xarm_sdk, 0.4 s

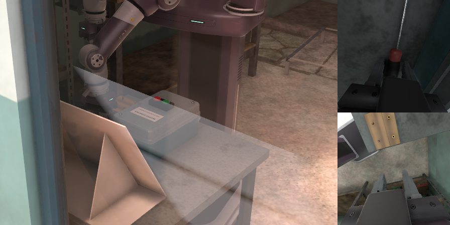R 338 -193 148, 0 0 -100, 96 -27 0, 41. L 539 -39 19, 2 13 -99, 16 98 14, 44. Base. Camera 1723 765 827, -79 -40 -46, -46 89 2
right.set_servo_cartesian([337.8, -192.5, 147.8, 179.8, 0.2, 74.4])
right.set_gripper_position(371)
left.set_servo_cartesian([539.2, -38.8, 19.2, 172.2, 0.0, 170.7])
left.set_gripper_position(395)
base.move(0.0, 0.0, 0.0)

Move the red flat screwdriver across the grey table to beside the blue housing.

left.set_servo_cartesian([539.6, -38.7, 43.2, 172.2, 0.0, 170.7])
